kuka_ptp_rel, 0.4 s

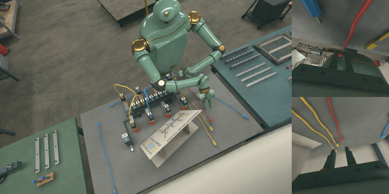R joints 79 9 -89 79 60 -99 -62, 620 -32 100, 67 -15 -73, 22 98 0, 30. L joints 69 18 -97 106 141 -112 116, 203 52 38, -69 14 -71, -19 -98 0, 15. Torso joints 346. Base. Camera 816 -539 1087, -47 16 -87, 52 84 -13

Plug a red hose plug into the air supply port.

R: PTP_REL {A1 -1.69, A2 -0.79, A3 -1.69, A4 -3.80, A5 -4.57, A6 5.90, A7 -2.48}
L: PTP_REL {A1 -0.25, A2 0.12, A3 -0.16, A4 0.64, A5 -0.51, A6 0.40, A7 0.30}
L: GRIP(0.0)
